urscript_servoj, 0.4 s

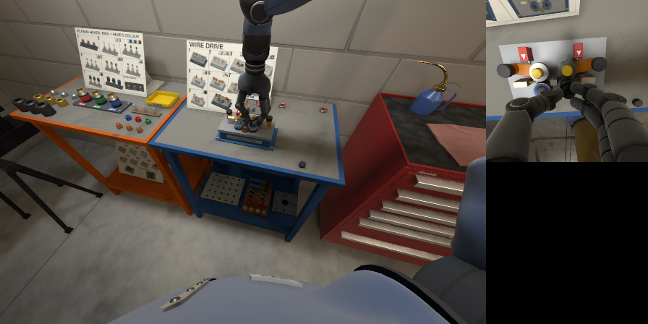R joints 129 24 -125 114 -60 25 -68, 689 -85 116, 0 1 -100, -45 -89 0, 11, tips 0 -18 177, 15 15 178, -15 16 178. Torso joints 605. Base. Camera 132 -10 536, 63 -4 -77, -7 -100 0
servoj([2.2493, 0.4260, -2.1847, 1.9917, -1.0475, 0.4370, -1.1812])
rq_move(236)
set_thumb([0.000, -0.018, 0.177])
set_index([0.015, 0.015, 0.178])
set_middle([-0.015, 0.016, 0.178])
set_torso([0.605])
set_base([0.000, 0.000, 0.0000])

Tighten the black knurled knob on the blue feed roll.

servoj([2.2030, 0.4533, -2.1183, 1.9840, -1.1214, 0.4137, -0.3744])
rq_move(240)
set_thumb([0.000, -0.017, 0.176])
set_index([0.015, 0.017, 0.179])
set_middle([-0.015, 0.014, 0.178])
set_torso([0.604])
set_base([0.000, 0.000, 0.0002])
